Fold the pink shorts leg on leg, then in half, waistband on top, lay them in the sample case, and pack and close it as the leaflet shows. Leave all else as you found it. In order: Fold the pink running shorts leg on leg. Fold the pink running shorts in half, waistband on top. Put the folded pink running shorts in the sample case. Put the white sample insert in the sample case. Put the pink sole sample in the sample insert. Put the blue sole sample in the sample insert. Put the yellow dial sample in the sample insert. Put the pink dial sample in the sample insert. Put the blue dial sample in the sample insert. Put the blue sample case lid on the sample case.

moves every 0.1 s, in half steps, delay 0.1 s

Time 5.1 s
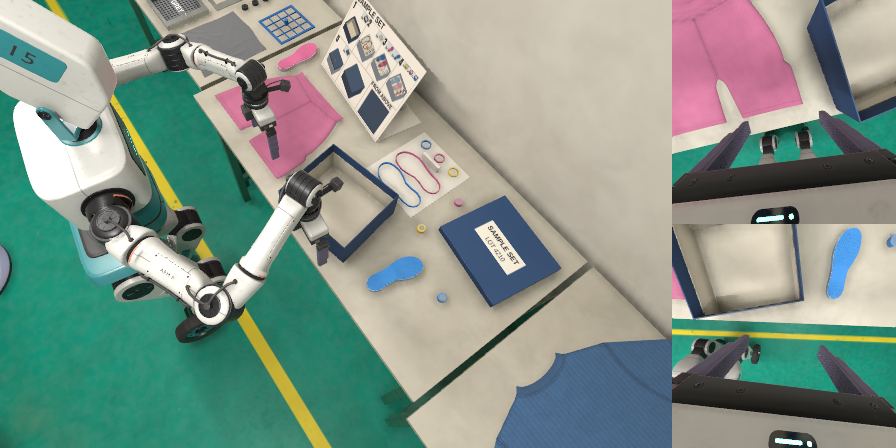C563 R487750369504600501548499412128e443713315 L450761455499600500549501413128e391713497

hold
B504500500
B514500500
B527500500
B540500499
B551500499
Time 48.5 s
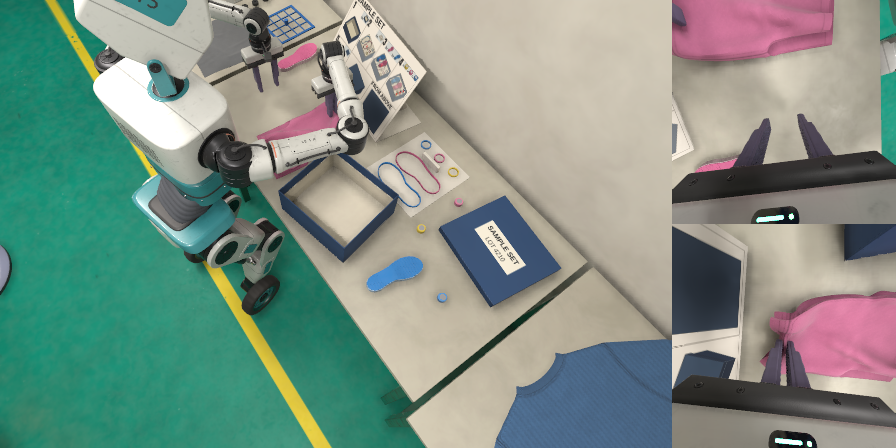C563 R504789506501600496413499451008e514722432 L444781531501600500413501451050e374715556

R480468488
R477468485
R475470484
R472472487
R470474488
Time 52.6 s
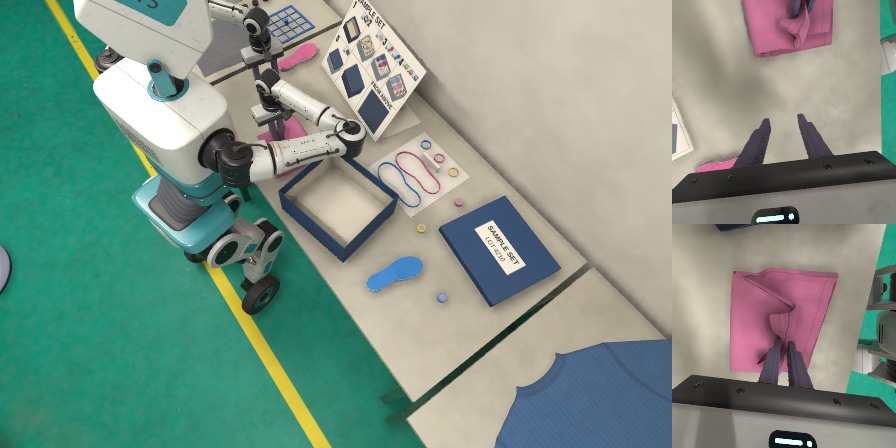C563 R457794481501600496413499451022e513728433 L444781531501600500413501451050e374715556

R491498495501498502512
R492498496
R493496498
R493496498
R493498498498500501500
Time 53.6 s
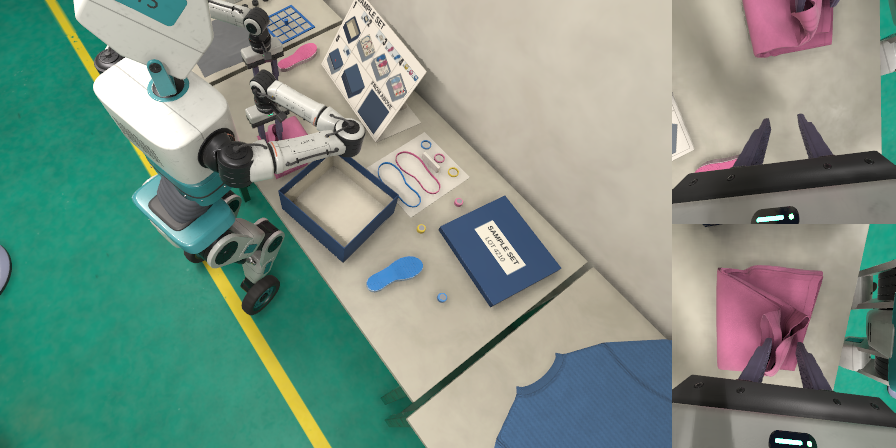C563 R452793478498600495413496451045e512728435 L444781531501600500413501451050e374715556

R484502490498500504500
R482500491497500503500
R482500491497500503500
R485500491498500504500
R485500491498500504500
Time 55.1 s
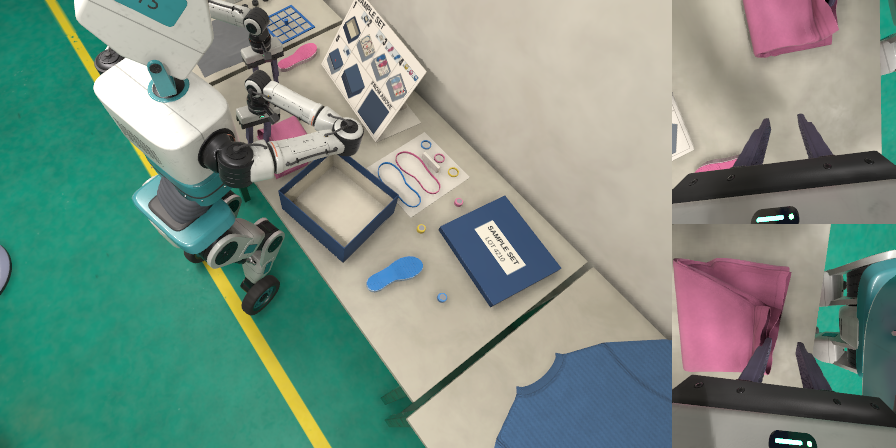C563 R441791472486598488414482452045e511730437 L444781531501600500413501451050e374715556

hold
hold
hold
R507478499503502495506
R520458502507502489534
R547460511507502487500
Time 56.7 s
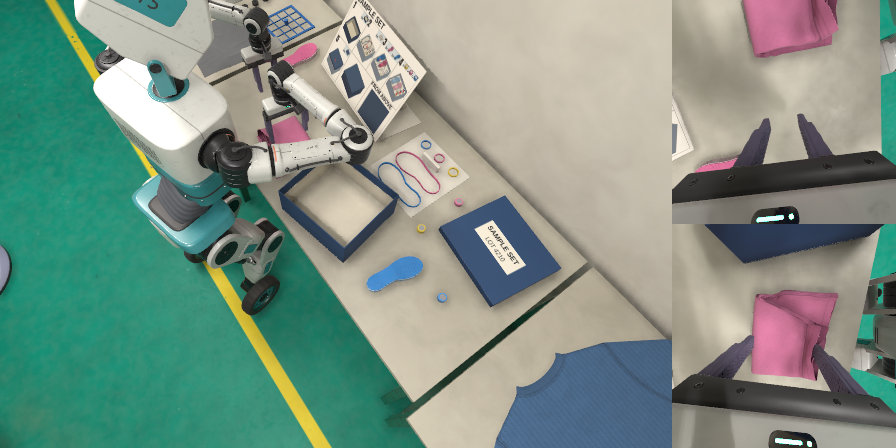C563 R467784479500600496411498454110e517722425 L444781531501600500413501451050e374715556

R499502498
R499508498
R499514498500500500503
R499520498502500499503
R499526498502500499496
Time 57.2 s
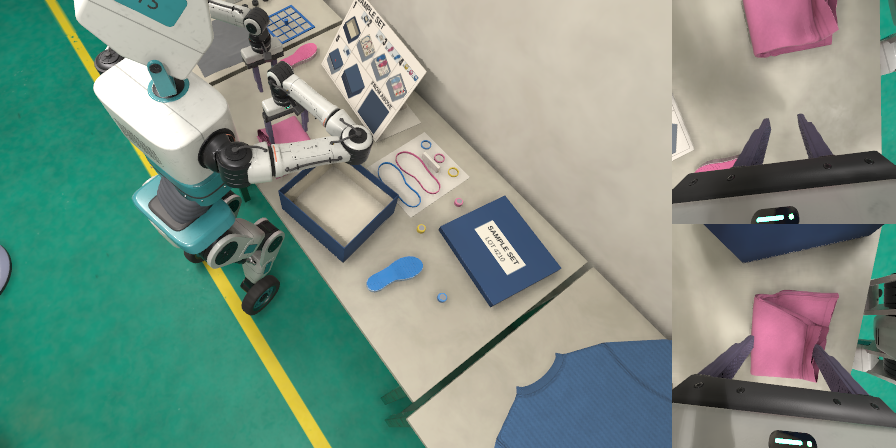C563 R467785479500600496411498454110e517723425 L444781531501600500413501451050e374715556

R500528500
R498526501500498500492
R500522503
R501518502
hold
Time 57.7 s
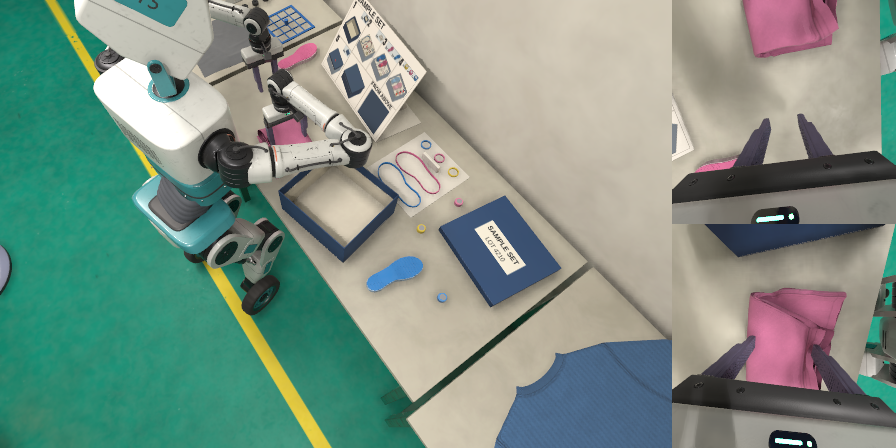C563 R467792479501600497411499454105e516727425 L444781531501600500413501451050e374715556

R500504500
hold
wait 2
R500502500
R500504500
R500506500
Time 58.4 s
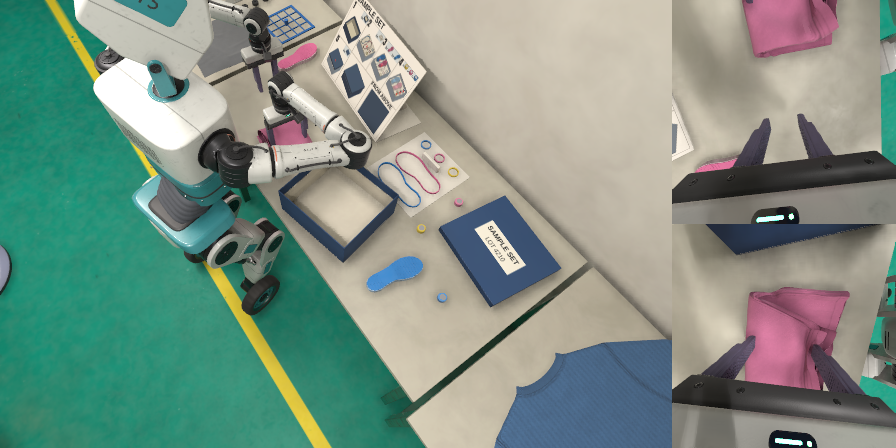C563 R467794479501600497411499454105e516727424 L444781531501600500413501451050e374715556

R500506500
hold
R501504502
R501506502
hold
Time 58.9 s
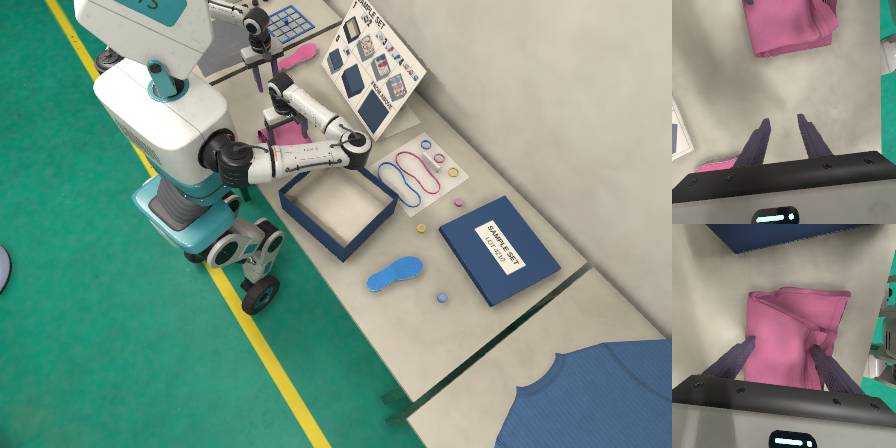C563 R467795479501600497411499454105e516728424 L444781531501600500413501451050e374715556

R500504500
hold
R500504500
R500506500
hold
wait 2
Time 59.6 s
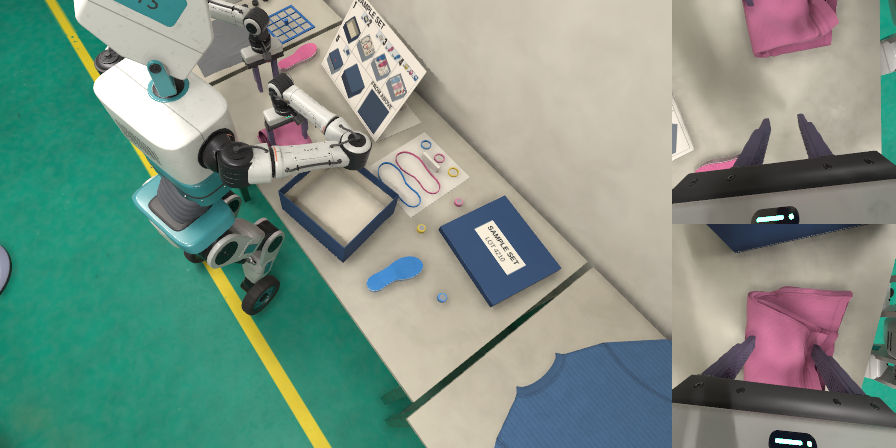C563 R467795479501600497411499454105e516728424 L444781531501600500413501451050e374715556

hold
R499504498500500500490
R499506498
hold
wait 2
R500506500
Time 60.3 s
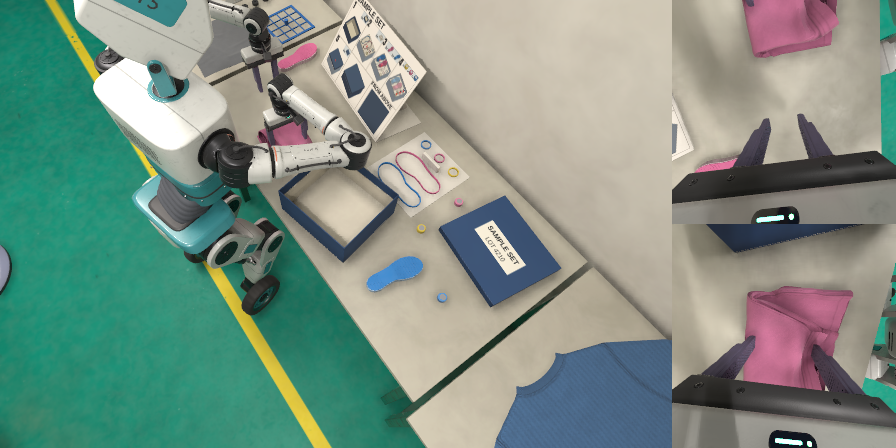C563 R467796479501600497411500454105e516728424 L444781531501600500413501451050e374715556

hold
R502504499
R502506499500500500490
hold
hold
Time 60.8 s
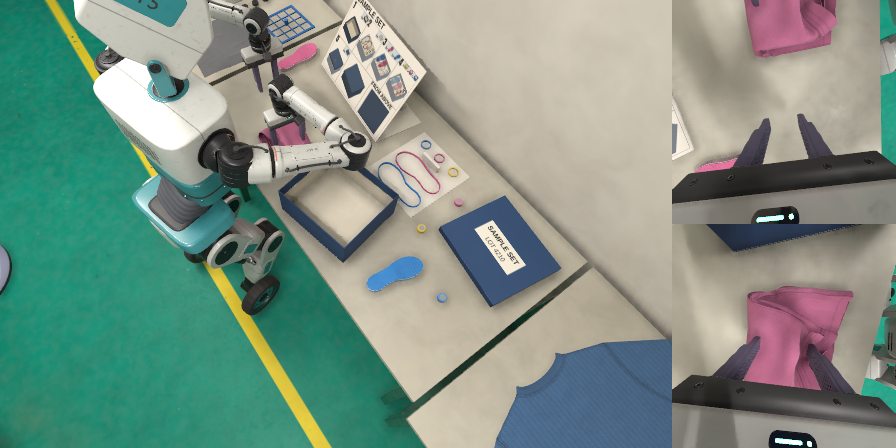C563 R467796479501600497411499453086e516729424 L444781531501600500413501451050e374715556

hold
R500506500500500500490
hold
hold
hold
R499506498500500500490
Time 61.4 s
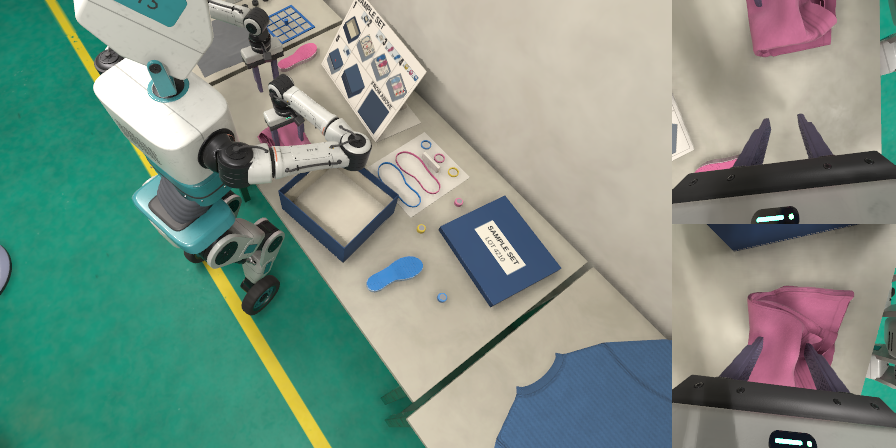C563 R467796479500600497411499453076e516729424 L444781531501600500413501451050e374715556

hold
R502506499
hold
R500506497498502501490
hold
R500506500499500498497
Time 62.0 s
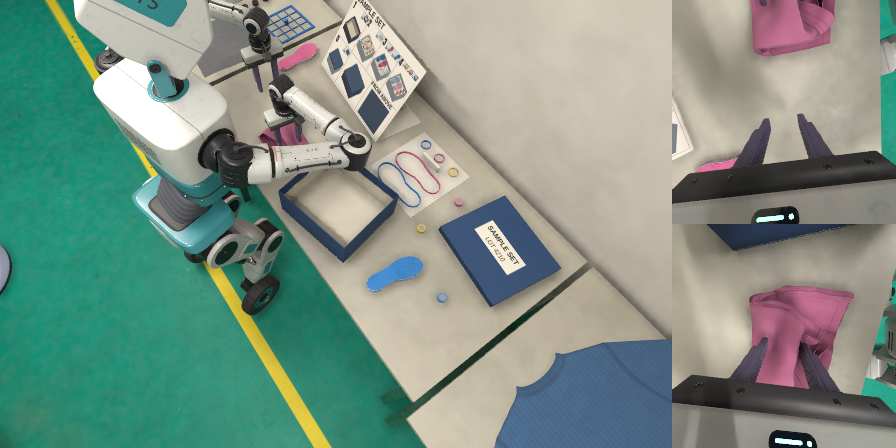C563 R467797479500600497411499454058e516729424 L444781531501600500413501451050e374715556

hold
R500506497500500500490
hold
hold
hold
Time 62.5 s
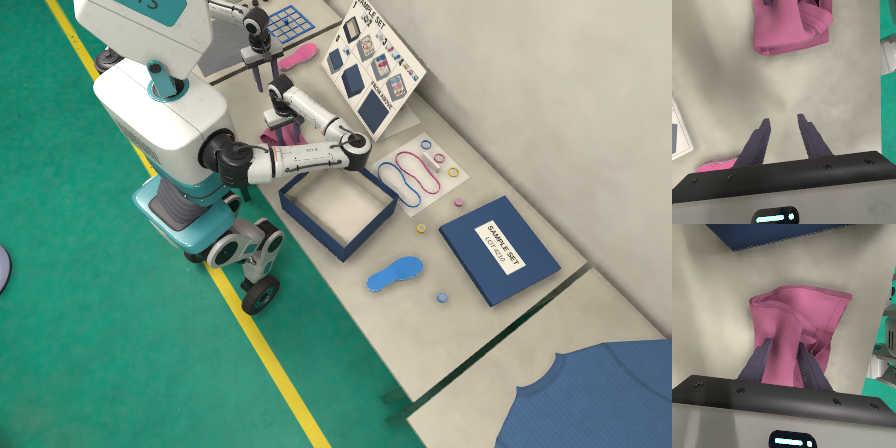C563 R467797479500600497411499454047e516729424 L444781531501600500413501451050e374715556

R500508497498500501490
hold
R502506499499500498497
hold
R499508498500500500490
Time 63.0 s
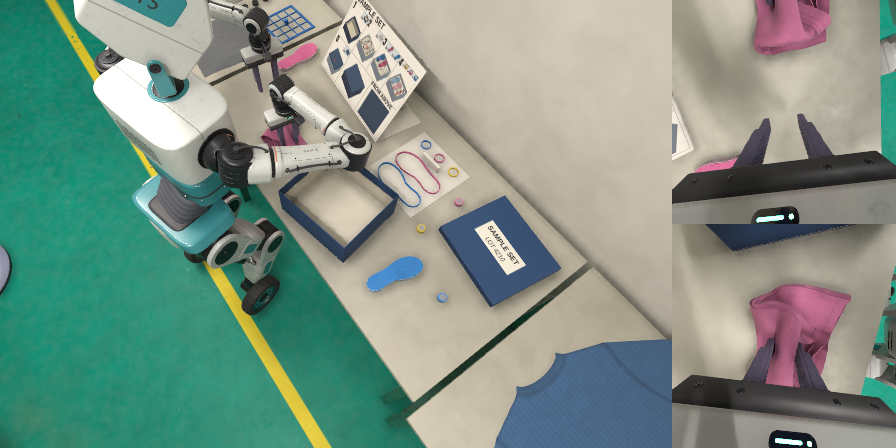C563 R467796479500600497411499454037e516729424 L444781531501600500413501451050e374715556

R499506498500500500490
R500508497498500501494
hold
R500506497
hold
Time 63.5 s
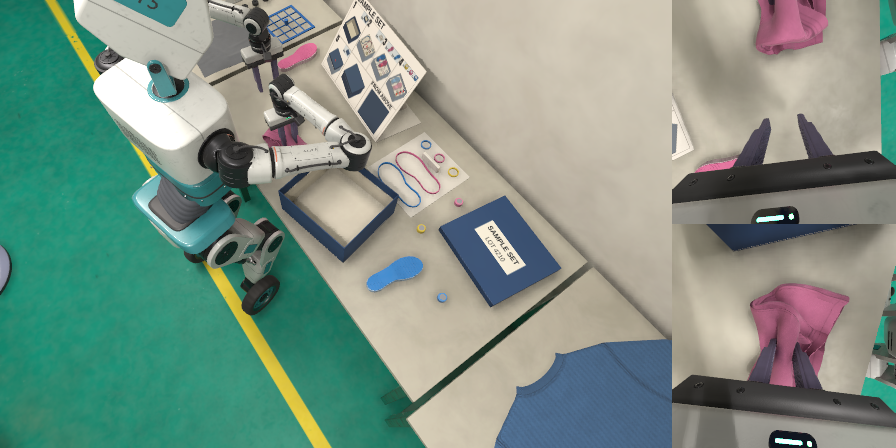C563 R467796479500600497411499454027e516729424 L444781531501600500413501451050e374715556

R502506499499500498490
R500506497499500498490
R499508498500500500490
R499508498500500500490
R502508499498500501490
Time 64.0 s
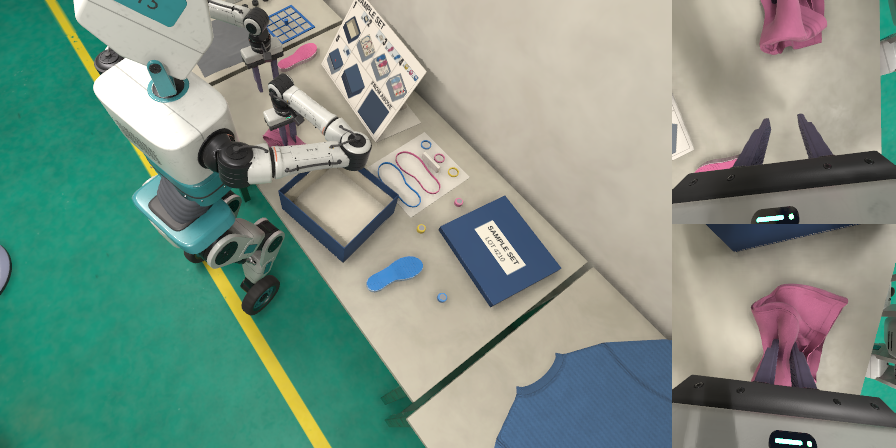C563 R467796479501600497411499454019e516729424 L444781531501600500413501451050e374715556

R502508499497500500490
R502508499499500498491
R499508498500500500491
R499508498500500500491
hold
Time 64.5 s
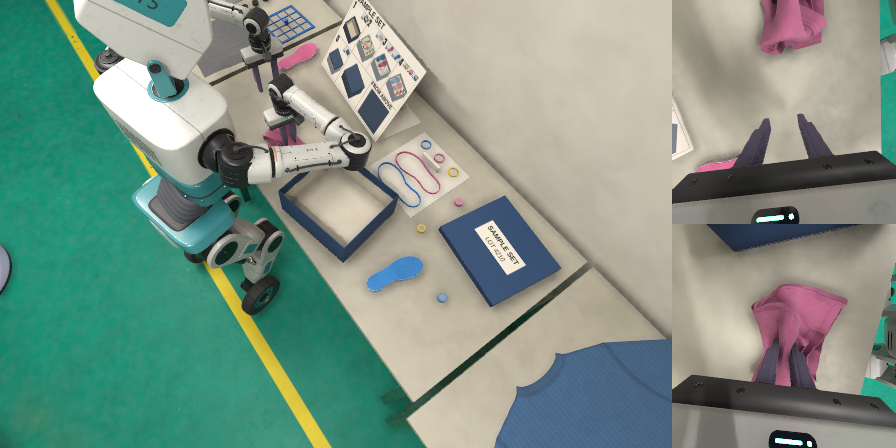C563 R467796479500600497411499454018e516729424 L444781531501600500413501451050e374715556

hold
hold
R502504499
R502500499
R502492499
R502484499
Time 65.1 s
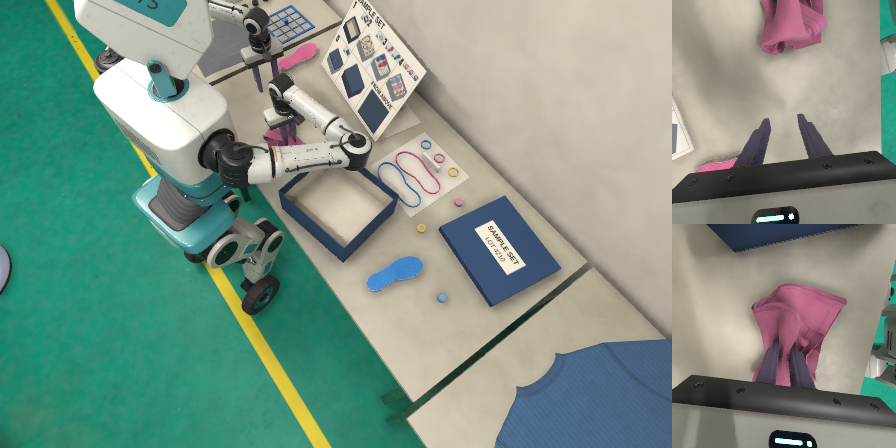C563 R467795479500600497411499454017e516728424 L444781531501600500413501451050e374715556

R500478500
R500476500
R501474502
R503474503497500500500
R501476502
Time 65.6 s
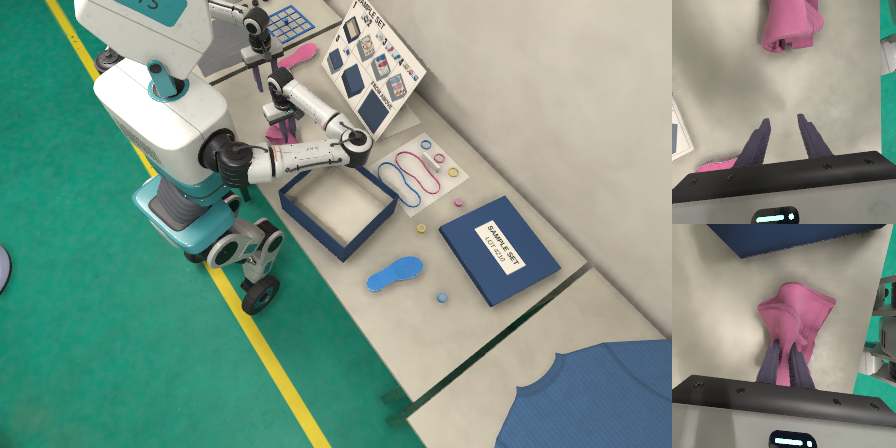C563 R467789479500600497411499454016e517726424 L444781531501600500413501451050e374715556

R501476502
R503478500
R503480500
R503482500
R503486500
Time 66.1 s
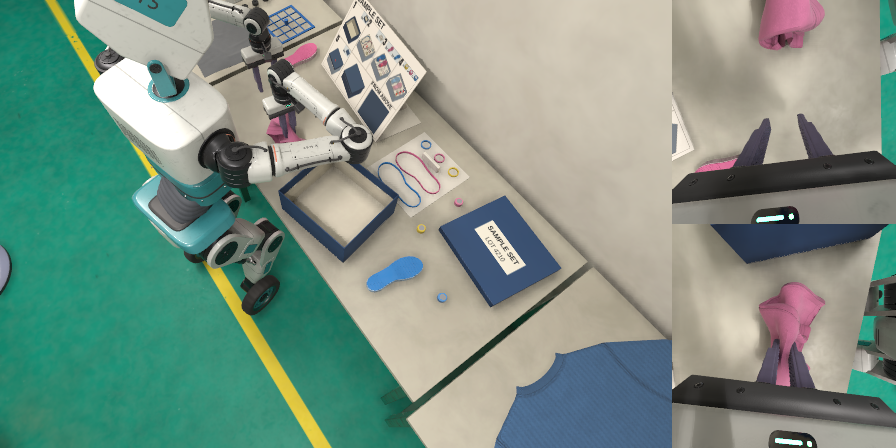C563 R468783479501600496411499454016e517723425 L444781531501600500413501451050e374715556

hold
hold
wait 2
R499496498 L500496500e500492500
R499484498e500484500 L500486500e500478500
R500468500e500468500 L500470500e500464500
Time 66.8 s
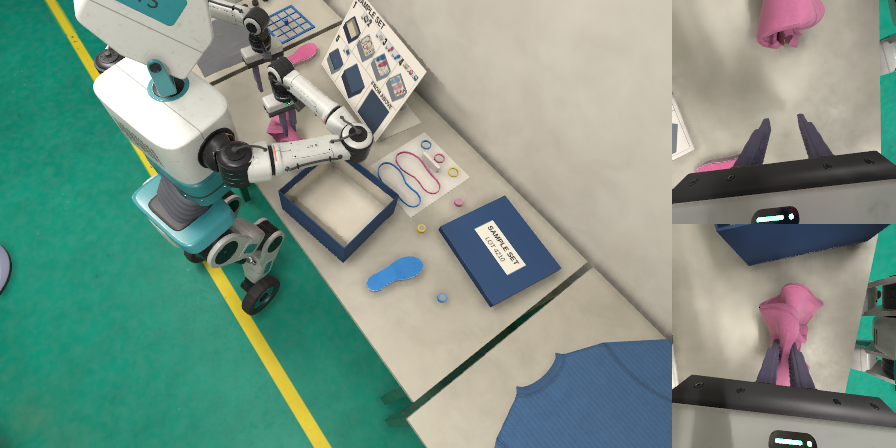C563 R468781479501600496411499454016e517721425 L444780531501600500413501451050e374714556

R500456500e500456500 L500456500e500456500
R500446500e500448500 L500446500e500450500
R500444500e500448500 L500444500e500450500
R501446502e500452500 L500448500e500452500
R500454500e500454500 L500454500e500454500
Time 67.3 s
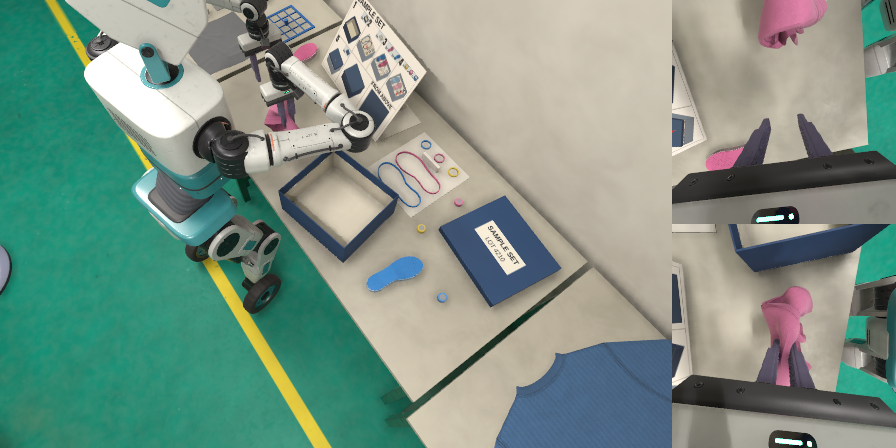C563 R468768479501600496411499454016e517710425 L444767531501600500413501451050e374702556

R500458500e500456500 L500458500e500456500
R500462500e500460500 L500462500e500460500
R500472500e500468500 L500472500e501466502
Re498482501
R500498500
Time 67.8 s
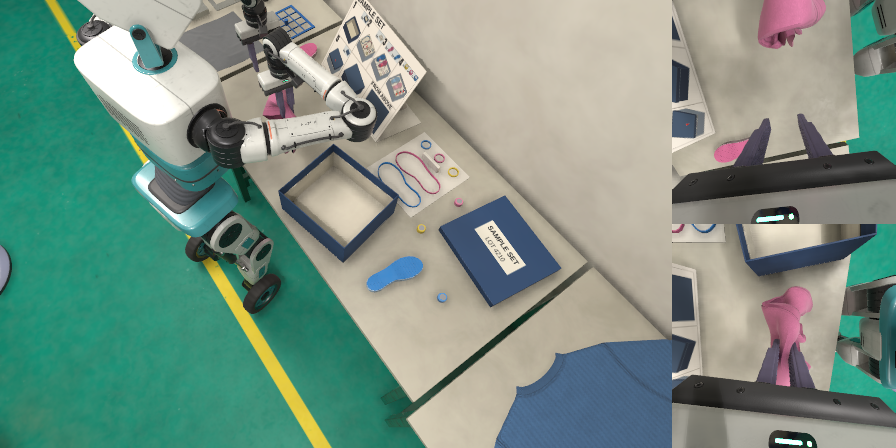C563 R468758479501600496411499454016e517698425 L444757531501600500413501451050e374691556

hold
hold
hold
hold
hold
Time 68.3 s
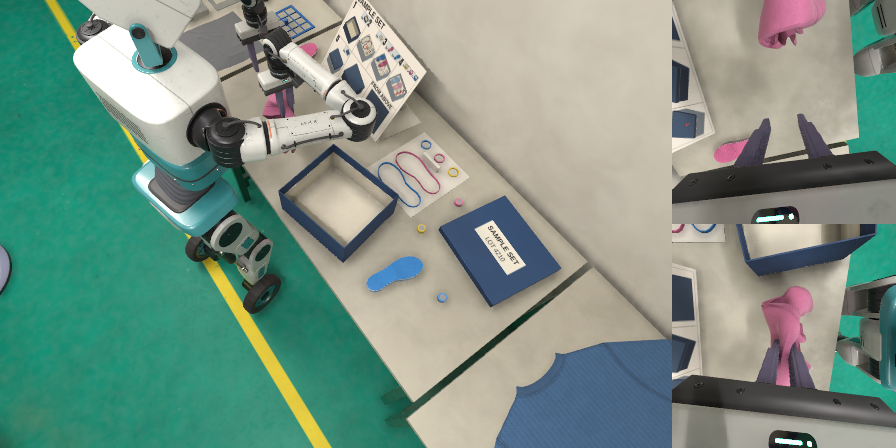C563 R468758479501600496411499454016e517698425 L444757531501600500413501451050e374690556

hold
hold
hold
hold
hold
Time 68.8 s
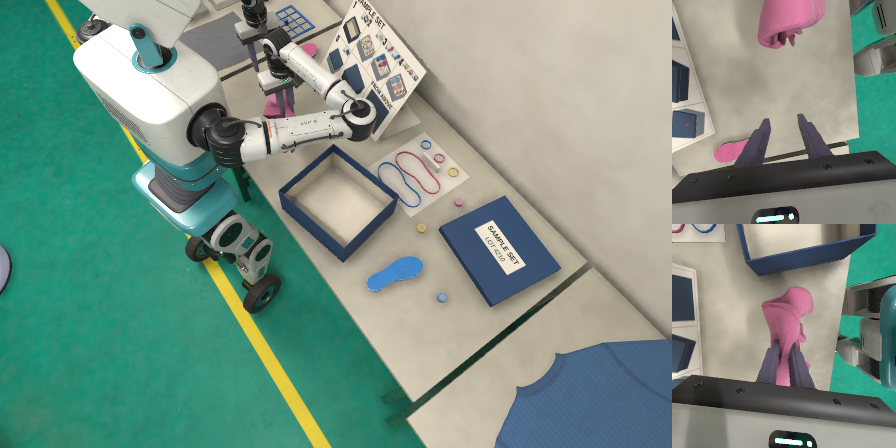C563 R468758479501600496411499454016e517698425 L444757531501600500413501451050e374690556

hold
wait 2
R500492500
R501486502
R501478502500498500500
R502474499
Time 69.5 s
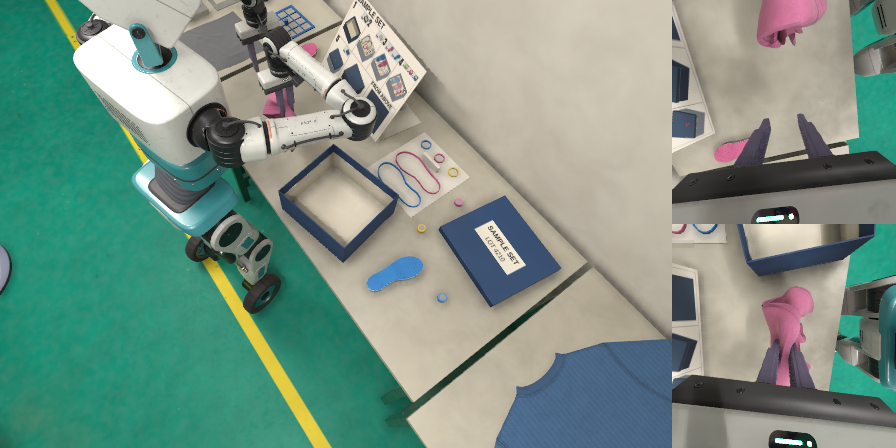C563 R468757479501600496411499454016e517697425 L444757531501600500413501451050e374690556

R500470497500498500500
R502466496500498500500
R505464493500496500500
R505464493500496500500
R505468491500496500500
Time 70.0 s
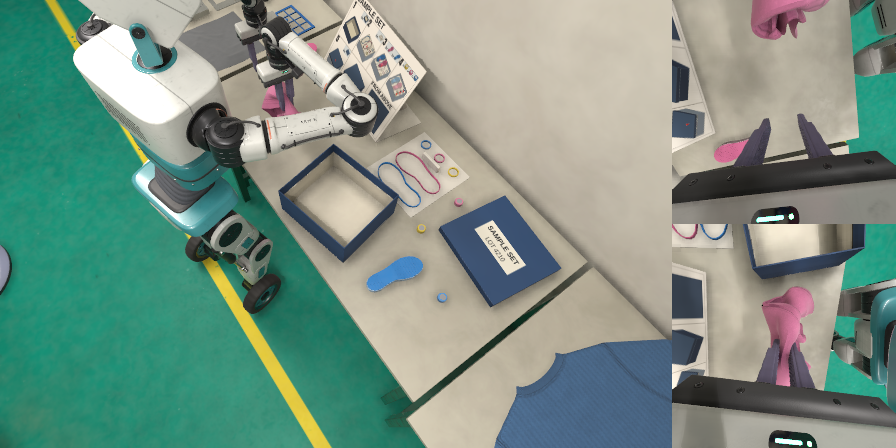C563 R469749479501600496412499452016e517693425 L444757531501600500413501451050e374690556

R506474485500496500500e503472485
R509478480500496500500e506464472
R516482475500494500500e505474468
R519484467500494500500
R524482460500494500500
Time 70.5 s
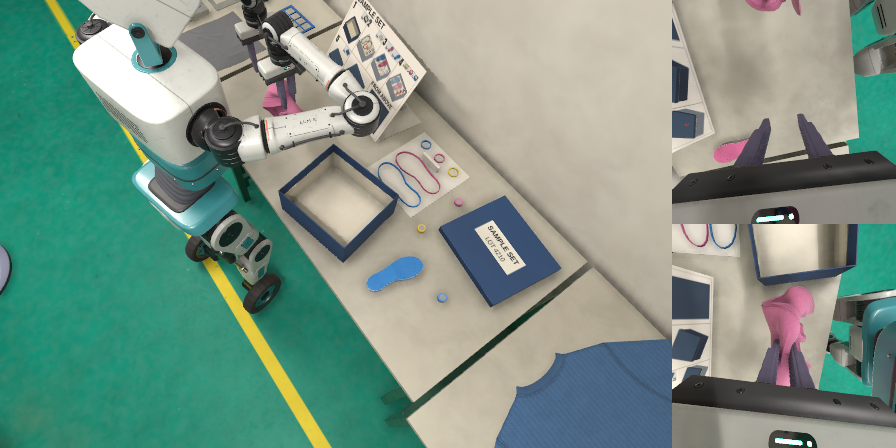C563 R471742474501600497415499448016e518687419 L444758531501600500413501451050e374690556

R529486453499494498500
R530488451497494500500
R528492449498494501500
R529496446500494500500
R529496446499494498500
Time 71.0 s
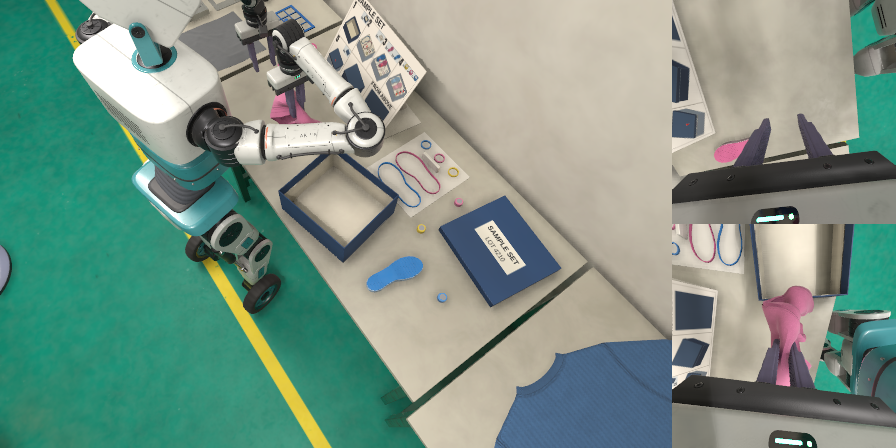C563 R479738462501600497418499443016e520687403 L444757531501600500413501451050e374690556

R530494448497494500500
R528494452498494501500
R526498453500494500500
R528502452499494498500
R528504449499494498500
